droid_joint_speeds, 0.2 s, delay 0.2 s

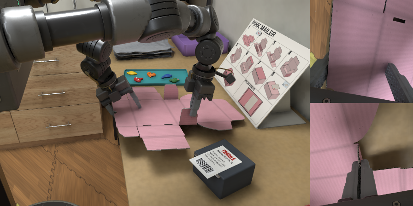R joints 96 -6 -122 50 -73 33 -31, 601 -70 93, -17 0 -99, -4 -100 0, 2. L joints 96 -8 -128 126 -72 -37 133, 409 70 39, 43 -1 -90, 90 -3 43, 81. Torso joints 713. Base. Camera 306 -772 585, 20 83 -52, 97 -24 0

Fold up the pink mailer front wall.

[-0.01, -0.02, -0.02, -0.04, 0.00, 0.03, -0.02, 1.00, 0.00, -0.01, -0.01, 0.00, -0.01, -0.02, 0.02, 0.27, 0.000, 0.000, 0.000, 0.00]
